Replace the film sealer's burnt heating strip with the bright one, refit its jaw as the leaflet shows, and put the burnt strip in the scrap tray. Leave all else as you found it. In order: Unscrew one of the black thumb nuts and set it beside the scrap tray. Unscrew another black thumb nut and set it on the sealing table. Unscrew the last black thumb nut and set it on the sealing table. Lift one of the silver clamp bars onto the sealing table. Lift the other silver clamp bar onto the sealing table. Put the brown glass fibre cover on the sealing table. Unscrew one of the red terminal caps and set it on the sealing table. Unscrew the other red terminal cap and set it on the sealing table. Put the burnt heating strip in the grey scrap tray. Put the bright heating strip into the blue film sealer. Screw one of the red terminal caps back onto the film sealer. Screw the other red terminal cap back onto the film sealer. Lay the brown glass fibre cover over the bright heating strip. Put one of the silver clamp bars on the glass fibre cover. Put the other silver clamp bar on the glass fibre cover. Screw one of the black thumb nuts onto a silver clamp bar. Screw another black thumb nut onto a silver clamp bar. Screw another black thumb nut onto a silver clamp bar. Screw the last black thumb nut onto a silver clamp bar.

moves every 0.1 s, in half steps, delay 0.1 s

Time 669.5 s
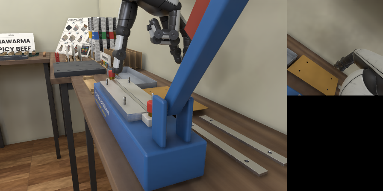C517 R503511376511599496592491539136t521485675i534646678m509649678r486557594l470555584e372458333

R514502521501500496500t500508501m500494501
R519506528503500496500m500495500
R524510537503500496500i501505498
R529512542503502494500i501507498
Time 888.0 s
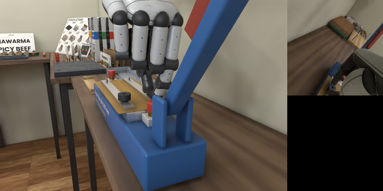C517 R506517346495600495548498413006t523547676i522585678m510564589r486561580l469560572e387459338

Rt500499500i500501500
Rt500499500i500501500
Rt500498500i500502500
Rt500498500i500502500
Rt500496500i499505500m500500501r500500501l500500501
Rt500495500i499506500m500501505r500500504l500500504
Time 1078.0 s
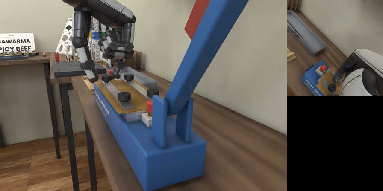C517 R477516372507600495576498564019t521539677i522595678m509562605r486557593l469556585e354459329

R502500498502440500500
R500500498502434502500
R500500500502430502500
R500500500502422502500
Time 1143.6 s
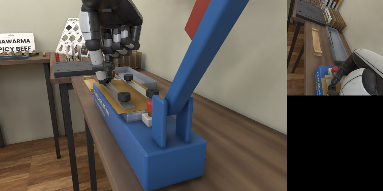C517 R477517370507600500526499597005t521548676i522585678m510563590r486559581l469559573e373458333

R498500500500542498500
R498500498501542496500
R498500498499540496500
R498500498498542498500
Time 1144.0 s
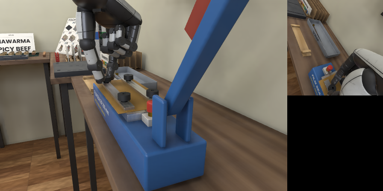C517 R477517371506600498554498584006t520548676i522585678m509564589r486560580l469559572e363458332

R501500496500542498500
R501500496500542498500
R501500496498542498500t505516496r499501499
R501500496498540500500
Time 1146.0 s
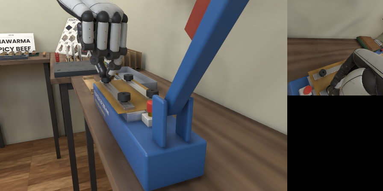C517 R480515373499600494584497446000t523556674i523577676m509563591r485560582l469558574e363458327

R498512500499542504500t500502500i500498500
R496512501499542504500
R496512501499540506500t502504499i500497499m500500499r500500499l500501499
R496512499499540506500
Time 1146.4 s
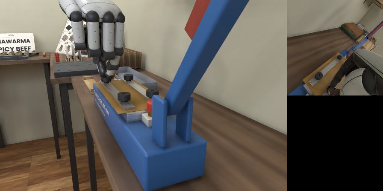C517 R480515373498600494563497422000t520556674i524576676m509563594r486559584l469557576e371458332

R496512501499542506500t503505498i501496498m500500498r500501498l501501498
R496510501499544504500t503506498i501495498m500501498r500501498
R496510501501538504500t503507498i501493498m500501497r500501498l500501498
R496512501501528504500t503507498r500501498
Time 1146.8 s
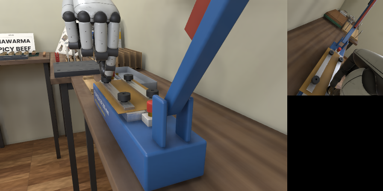C517 R481515373496600495536497407000t520556674i524576676m509563593r486560582l470558574e379458338

R498512502501518504500m500500498r500501498
Ri501493497
R495512503m500500499l501500499
hold
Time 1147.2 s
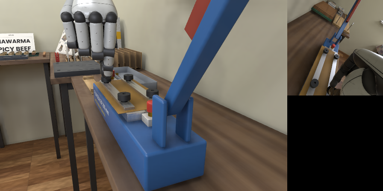C517 R481515372495600496523498403000t518556674i524576676m509564590r486561580l469559573e383459341

Rm500500499l500500499
R495508503t504504499i500495498m500500501r500500501l500500501
R495504503t503495501i498505500m500497505r500499502l501500504
Rt503485502i497514502m500499509r500497509l501497509
Rt502482503i498517503m500499512r500498507l501497510
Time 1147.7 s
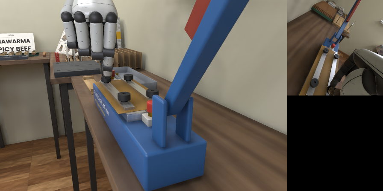C517 R481515373494600496523498403000t521556674i523578675m509562593r486560582l469559575e384459341

R498502502500488502500t500482503i498514502
R498500500500470502500t500493501i499505500m500499505r500500503l501499503
R498498498500446502500t500499500m500500503r500500503l501499502
R498500498502426500500r500500503
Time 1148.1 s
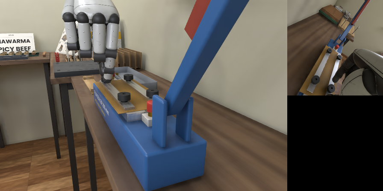C517 R481516373493600495537498407019t521537677i521594678m509561604r486558590l470555584e381459340

R498498500502414498500r500500503
R496496497502412498500t500501500r500499502
R496496497502412498500r500499502
R498496498503412496500
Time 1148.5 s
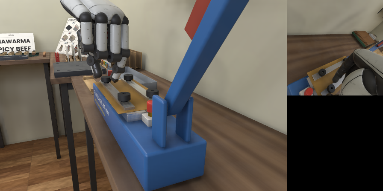C517 R479516373496600492585499448018t522539677i521594678m509562605r486558593l470555585e366458329

R498498500503420496500
R498498498503432496500
R498496498502438498500
R500496498504442499500
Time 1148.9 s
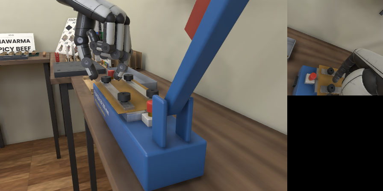C517 R478516373501600491600499502018t522539677i521594678m509562605r486557594l470555585e354460324

R500498498504444499500
R498498498502446498500
R498498498502446498500
R500498498502446498500
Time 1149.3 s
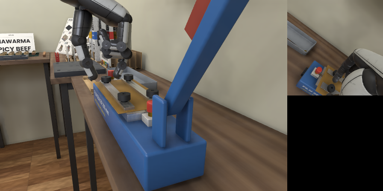C517 R477516372504600493590499543018t522539677i521594678m509562605r486557594l470555585e352460327

R502498498502446500500
R502498498504446501500
R500500498504448501500
R500500500502456500500
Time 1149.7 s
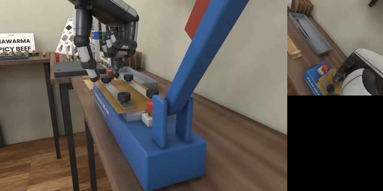C517 R477516371507600495570499572018t522539677i521594678m509562605r486557594l470555585e357459331

R500502500502474502500
R500506498502490502500
R500506500
R500506500
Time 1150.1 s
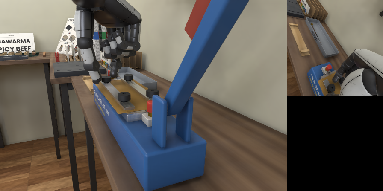C517 R477517371508600498553498585018t522539677i521594678m509562605r486557594l470555585e363458332

hold
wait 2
R498500500t500505500i500496500
hold
Rt500505500i500496500
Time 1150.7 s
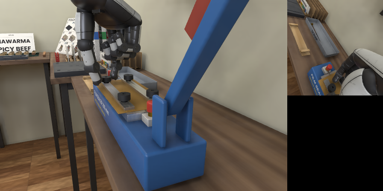C517 R477517371507600498553498585016t522540677i521594678m509562605r486557594l470555585e363458332

Rt499504500i500496500
Rt499504500i500496500
Rt500504500i501495500
Rt501500500i500499500
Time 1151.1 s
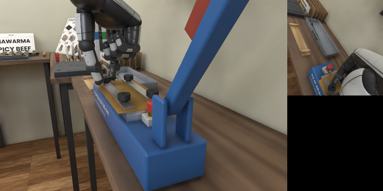C517 R477517371507600498553498585008t521546677i522588678m509562605r486557594l470555585e363458332

Rt501506498i501494498m500500499r500500499l500501499
Rt501513496i502488496m500499495r500500496l500500496
Rt501517495i502484495l501500496
R500498500500504500500m500500495r500500496l501501496
R500498498500508500500t502517495i502484495m500500495r500500496l501501496
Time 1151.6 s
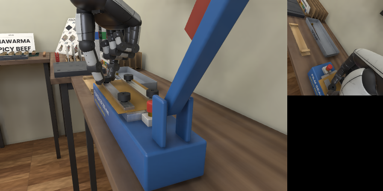C517 R477517371507600498553498585005t521548676i522586678m509561601r486557590l470555581e363458332

R500498498500514500500r500500496
R498498500500522500500m500500496r500501496l500501497
R498498500500526498500m500500496r500501496l500501497
R500500498500526498500m500500496r499501496l500501497
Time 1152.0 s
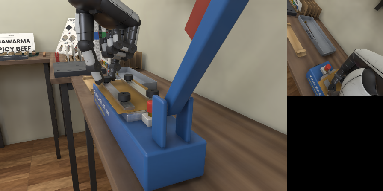C517 R477517371506600497563498577005t520548676i522586678m510562595r486558585l470557577e360458331

R500500498498526500500t504517495m500500496r499501496l500501497
R500498500498526500500
R500498498500526498500t505517495m499501497r500502498l500501498
R498498498500526498500
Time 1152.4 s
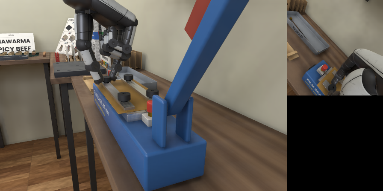C517 R477517372506600495576499565005t519548676i522586678m510562591r486558581l470558573e356459330

R500498498498526500500t506517495i502485495m500502498r500502499l500501499
R500498500498526500500
R498498500500526498500
R500498498500526498500
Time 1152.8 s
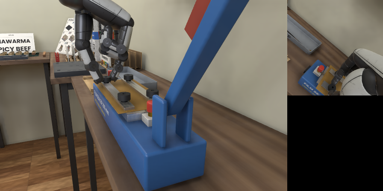C517 R478517372505600494588498547005t518548676i522585677m510564589r486560580l469559572e352460328

R500498498500526500500
R498498500498528500500
R498498500498528500500t508517495i502486496
R500498500500526500500
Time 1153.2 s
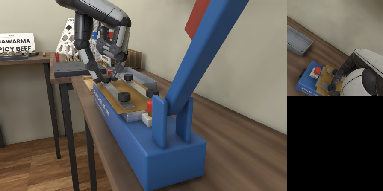C517 R478517372504600493596498528005t517549676i522585677m510564588r486561580l469559572e350460326

R500498498500526500500t510516495
R500498498498528500500
R500500498498524500500
R500500500500516500500
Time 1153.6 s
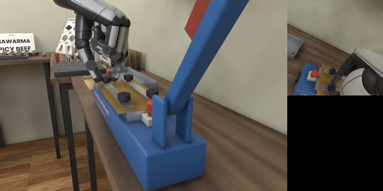C517 R478517373503600493600498509005t517548676i523585678m510564588r486561580l469559572e351460324

R500500500500510502500t511517495
R500500500500500500500
hold
hold
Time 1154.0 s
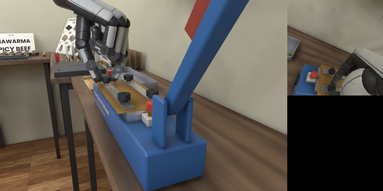C517 R478517373503600493600497505005t518548676i523585678m510564588r486561580l469559572e351460324

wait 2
Rt511516495i501489496
Rt505507498i500495498
Rt500499500i500501500
hold
Rt500499500i500502500
Rt501498500i500502500
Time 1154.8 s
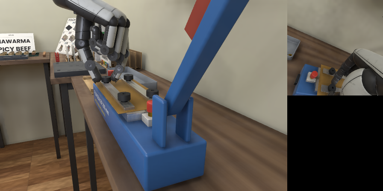C517 R478517373503600493600497505008t517546676i523587678m510564588r486561580l469559572e351460324

Rt501496500i500504500
Rt502493500i499506500m500498507r500500504l501498505
Rt503495500m500499506r500498505l500498504
Rm499499510r500497510l501497508
R500498498l500499505
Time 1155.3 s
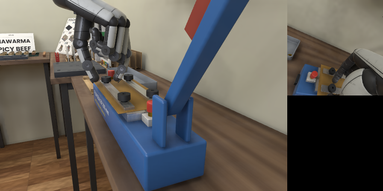C517 R478517373503600493600497505016t519540676i522592678m510562593r486560582l469558575e351460324

R500494498m500500503r500500505l500500504
R498488500m500500503r500500503l500500502
R498480500m500500503r500500503l501500502
R500470502l501500502
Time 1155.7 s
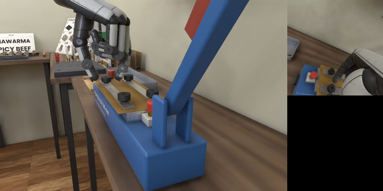C517 R478516373503600493600497505017t521539676i522594678m509562600r486558591l469556582e351460324

R502458500m500500503l501500502
R498450500m500500503l500499502
R498462498m500500503l500499501
hold
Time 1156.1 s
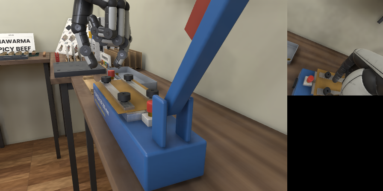C517 R478509373503600493600497505017t521539676i522594678m509561603r486558594l470556584e352460324

R500498498
hold
R500498500
hold
hold
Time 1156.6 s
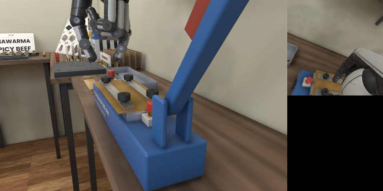C517 R478506373503600493600497505017t521539676i522594678m509561605r486558594l470555585e352460324

R502500500
hold
hold
hold
R496492497500498500500t501494500i500505500
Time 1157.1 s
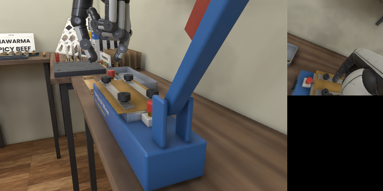C517 R478506373503600493600498505017t521539676i522594678m509561605r486558594l470555585e352460324

R495482495500496500500t501489500i500511500
R493470493500494500500t500484500i499516500
R490462488500492500500t500483500i500517500
R482456476500488500500t500483500i500516500
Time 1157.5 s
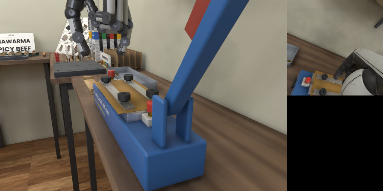C517 R477501372503600493600497508038t521525676i521608678m509561605r486558594l470555585e351460324

R474456465500488500500t500483500i500516500
R472466452500488500500t500483500i500516500
R479478451500488502500t500483500i500517500
R489490470500492502500t500483500i500516500
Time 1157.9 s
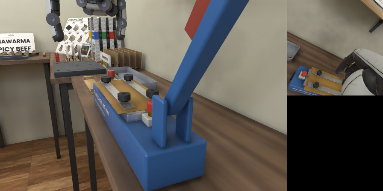C517 R472493363504600493598497518072t521503676i521631678m509561605r486558594l470555585e345462325

R498496489t500485499i500515498
hold
hold
Rt500499500
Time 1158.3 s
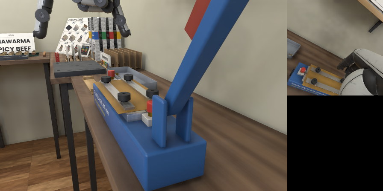C517 R471493361504600493598497520097t521485675i521646677m509561605r486558594l470555585e343462326

hold
hold
R498492500
R496484499
R494472499
